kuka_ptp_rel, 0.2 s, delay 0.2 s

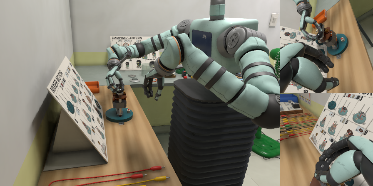R joints 64 33 -53 90 100 -57 44, 493 64 145, -41 51 -75, 78 63 0, 18, tips 12 25 104, 20 54 105, 5 56 104. L joints 23 60 2 125 119 -102 14, 401 257 188, 0 0 -100, -47 88 0, 20, tips 13 -23 104, 21 -56 106, 6 -56 106. Torso joints 230. Base. Camera 594 889 452, -21 -91 -36, -98 21 4

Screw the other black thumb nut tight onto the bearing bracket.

R: PTP_REL {A1 -2.72, A2 0.50, A3 -0.03, A4 8.59, A5 -22.06, A6 -2.76, A7 27.97}
R: GRIP(2.2)
R: SET_index({index_x -0.1, index_y -0.3, index_z -1.1})
L: PTP_REL {A1 0.08, A2 -0.06, A3 -0.10, A4 -0.15, A5 -0.03, A6 -0.03, A7 -0.06}
L: GRIP(19.8)
